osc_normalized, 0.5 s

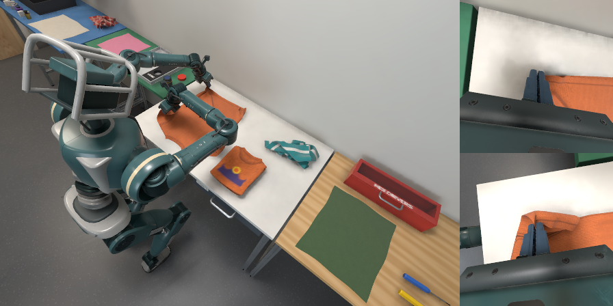R 383 135 862, -5 50 -86, 99 10 1, 2. L 710 145 849, 46 -5 -89, -5 -100 3, 2. Base. Camera -128 -610 1690, 51 33 -80, 63 -77 9

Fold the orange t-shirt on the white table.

[0.020, -0.268, 0.138, -0.045, -0.014, 0.164, 1.00, -0.023, -0.081, 0.082, -0.039, -0.018, 0.010, 0.99, 0.000, 0.000, 0.000]
